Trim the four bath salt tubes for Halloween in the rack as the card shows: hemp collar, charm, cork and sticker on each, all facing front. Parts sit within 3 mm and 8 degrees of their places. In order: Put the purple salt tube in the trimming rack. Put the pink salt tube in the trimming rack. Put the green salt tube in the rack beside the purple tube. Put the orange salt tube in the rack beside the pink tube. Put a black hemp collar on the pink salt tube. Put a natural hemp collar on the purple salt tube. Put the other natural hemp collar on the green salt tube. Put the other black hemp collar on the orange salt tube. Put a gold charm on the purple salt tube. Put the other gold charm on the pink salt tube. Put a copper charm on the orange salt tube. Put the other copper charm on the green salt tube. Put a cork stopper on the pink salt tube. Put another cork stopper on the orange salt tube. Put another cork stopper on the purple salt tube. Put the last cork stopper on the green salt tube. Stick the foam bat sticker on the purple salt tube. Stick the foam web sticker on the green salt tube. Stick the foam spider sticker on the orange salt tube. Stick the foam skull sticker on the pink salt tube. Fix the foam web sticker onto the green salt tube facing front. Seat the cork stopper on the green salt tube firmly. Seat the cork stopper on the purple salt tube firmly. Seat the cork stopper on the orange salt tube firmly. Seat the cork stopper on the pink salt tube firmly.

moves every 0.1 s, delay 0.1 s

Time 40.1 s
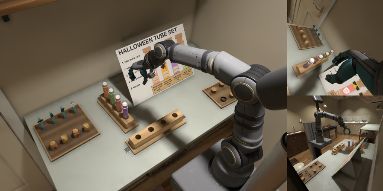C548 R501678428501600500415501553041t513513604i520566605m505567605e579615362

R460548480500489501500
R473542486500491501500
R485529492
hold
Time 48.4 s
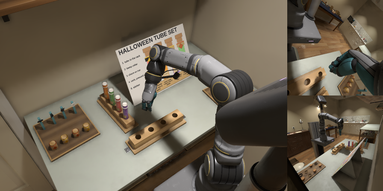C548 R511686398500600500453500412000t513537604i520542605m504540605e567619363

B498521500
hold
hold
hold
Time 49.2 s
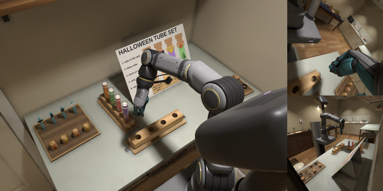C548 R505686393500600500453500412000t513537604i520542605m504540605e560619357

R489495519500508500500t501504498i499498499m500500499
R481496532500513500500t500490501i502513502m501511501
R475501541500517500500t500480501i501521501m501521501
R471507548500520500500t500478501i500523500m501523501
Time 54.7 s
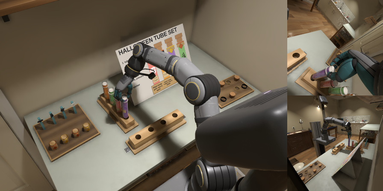C548 R487693421500600500419500442018t513522604i521551605m505553605e552634376

hold
hold
hold
R506495499500508500500
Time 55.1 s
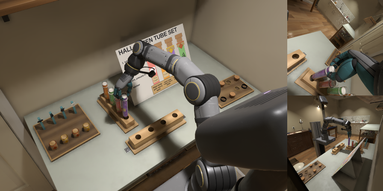C548 R487691421500600500419500442018t513522604i521551605m505553605e552634376

R513491498500516500500
R524490497500527500500
R533491495500535500500
R538494494500540500500
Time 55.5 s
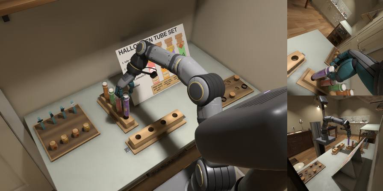C548 R489690420500600500412500452018t513522604i521551605m505553605e555630372

R541495494500543500500
R542498494500544500500
R543499495500545500500
R543501494500545500500
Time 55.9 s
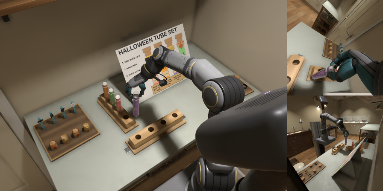C548 R501688419500600500400500493018t513522604i521551605m505553605e561619357

R543501494500545500500
R542502493499544500500
R541502493499544499500
R540503493499543499500
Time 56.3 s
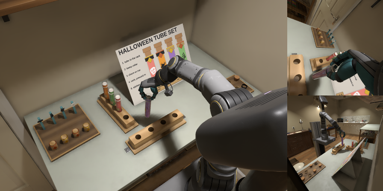C548 R514688417499600501408499539018t513522604i521551605m505553605e561614339

R538504494500542499500
R532506494500536500500
R525508495501530500500
R515507497500519500500
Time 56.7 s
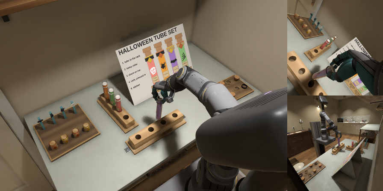C548 R524689415500600500430500571018t513522604i521551605m505553605e559613326

hold
hold
hold
hold
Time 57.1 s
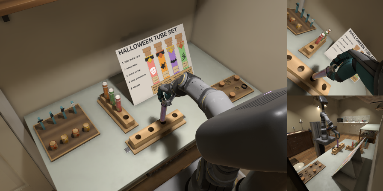C548 R529691414500600500446500584018t513522604i521551605m505553605e558614322

hold
R501504501
R501508501
R502514502499500500500
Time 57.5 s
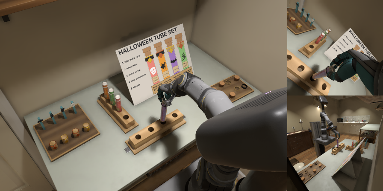C548 R529691414500600500447500585018t513522604i521551605m505553605e558614322

R502517502
R502519501
R502521500
R502521500
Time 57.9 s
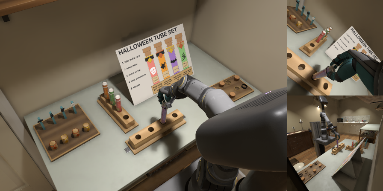C548 R530696414500600499447501585018t513522604i521551605m505553605e559613325

R501521501
R500518502t502512497
R500514502
R500509502
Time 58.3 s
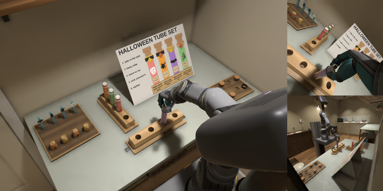C548 R530702414500600499447501585018t513522604i521551605m505553605e560613329

hold
hold
hold
hold
R500500501500493500500
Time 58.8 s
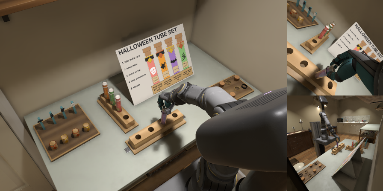C548 R530705414500600499447501585018t514522604i521551605m505553605e560613331

R499499501500485500500
R499499501500475500500
R499499501500467500500
R499499500500458500500
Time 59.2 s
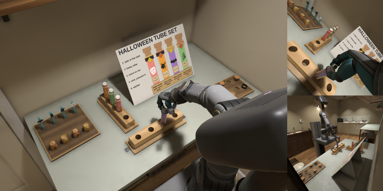C548 R530705414500600499437501578018t514522604i521551605m505553605e561613333

R499499500500452500500
R500499500500447500500
R500500500500443500500
R500500499500441500500
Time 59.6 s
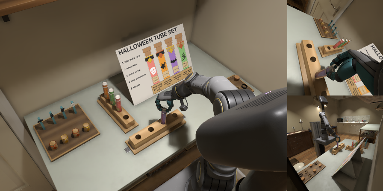C548 R530704414501600500407501535018t514522604i521551605m505553605e563614341

R500500500500440500500e510516546
R500500500499440500500
R500499500499440500500
R500499500499440500500
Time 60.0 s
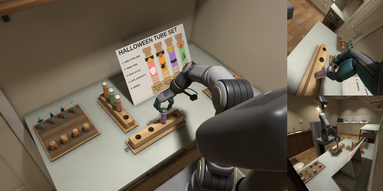C548 R529704414501600500402501481018t514522604i521551605m505553605e565618355

R500499500499440500500
R500500500500441500500
R501500500500441500500
R501500500500441500500
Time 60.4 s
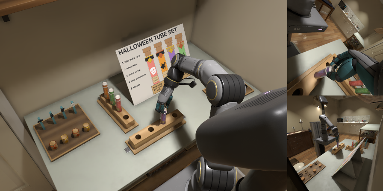C548 R529704414501600501437501422018t514522604i521551605m505553605e565625367

R501500500499441500500
R501500500499442499500
R501500499500444499500
R500500499500448499500
